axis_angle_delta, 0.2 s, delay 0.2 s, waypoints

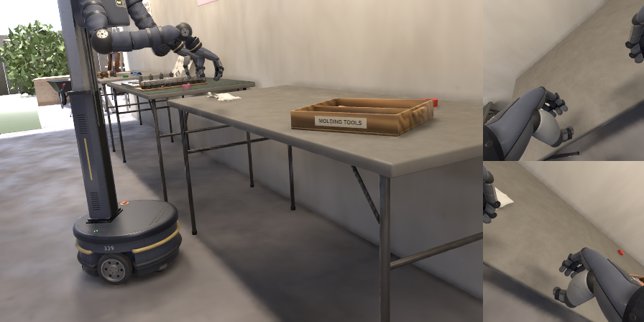R 547 -209 947, -2 3 -100, 86 51 0, 32, tips 15 24 124, 21 71 125, 4 70 125, -13 71 122, -27 73 109. L 444 -35 949, 1 -3 -100, -86 -51 0, 32, tips 15 -23 124, 21 -70 125, 4 -70 125, -13 -71 121, -27 -73 109. Base. Camera 916 -2168 1086, -13 96 -25, 99 11 -8

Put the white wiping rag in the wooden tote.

right position: 0.0 -0.1 0.1; rotation: -0.38 -0.91 -0.19 0.1; gripper: 3.2; thumb: 0.0 0.0 0.0; index: 0.0 0.1 0.0; middle: 0.0 0.0 0.0; ring: 0.0 0.0 0.0; little: 0.0 0.0 0.0
left position: 0.0 -0.1 0.0; rotation: 0.77 -0.22 -0.61 0.3; gripper: 3.3; thumb: 0.0 0.0 0.0; index: 0.0 0.0 0.0; middle: 0.0 0.0 0.0; ring: 0.0 0.0 0.0; little: 0.0 0.1 0.0
base: 0.0 0.0 7.0
